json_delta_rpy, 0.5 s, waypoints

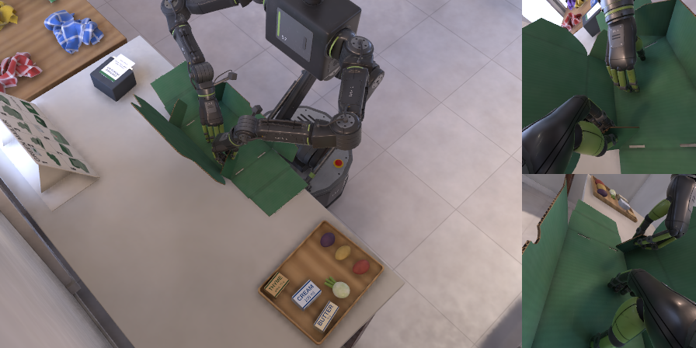R 428 -42 796, 1 1 -100, 47 88 2, 85, tips 14 -5 124, 21 95 126, 4 94 124, -13 97 121, -28 97 106. L 499 105 867, -1 18 -98, -36 92 17, 0, tips 15 -38 124, 21 -51 126, 4 -52 125, -12 -53 121, -28 -49 109. Base. Camera 1149 892 2506, -36 -35 -87, -72 70 1

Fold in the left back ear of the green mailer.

{"right": {"position": {"x": -2.9, "y": -3.2, "z": -15.2}, "rotation": {"roll": 0.7, "pitch": 0.1, "yaw": 0.0}, "grip": 0.85, "thumb": {"thumb_x": 1.0, "thumb_y": 4.0, "thumb_z": 0.9}, "index": {"index_x": -0.1, "index_y": 0.0, "index_z": 0.0}, "middle": {"middle_x": 0.1, "middle_y": 0.9, "middle_z": 1.0}, "ring": {"ring_x": 0.0, "ring_y": -0.2, "ring_z": 0.0}, "little": {"little_x": 0.0, "little_y": 0.9, "little_z": 0.0}}, "left": {"position": {"x": 1.0, "y": -0.3, "z": -4.7}, "rotation": {"roll": -0.2, "pitch": 0.9, "yaw": 0.3}, "thumb": {"thumb_x": 8.4, "thumb_y": -43.3, "thumb_z": -27.5}, "index": {"index_x": -2.6, "index_y": 26.2, "index_z": -14.1}, "middle": {"middle_x": 1.2, "middle_y": 12.5, "middle_z": -7.4}, "ring": {"ring_x": 0.0, "ring_y": 4.6, "ring_z": -2.0}, "little": {"little_x": 2.0, "little_y": 2.0, "little_z": -1.0}}, "base": {"forward": -0.1, "left": -0.1, "turn_left": 0.0}}
